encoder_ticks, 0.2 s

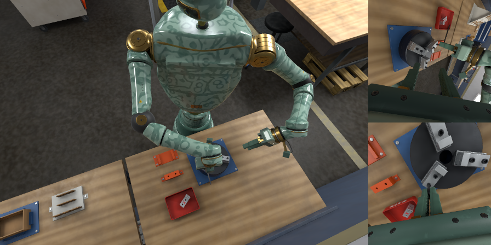R joints 76 -1 -95 73 103 -96 93, 434 60 131, 1 0 -100, -21 98 0, 5. L joints -5 56 1 123 118 -80 -119, 352 241 224, 20 -74 -64, 17 -62 77, 42. Torso joints 431. Base. Camera 649 -25 1029, -45 -4 -89, -6 100 -1
2910,2037,964,2879,3224,951,3108,5,1991,2688,2065,3450,3394,1133,699,42,431,0,0,2048

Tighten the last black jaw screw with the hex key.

2908,2038,967,2880,3222,949,3080,0,1992,2688,2064,3450,3393,1134,699,42,431,0,0,2048
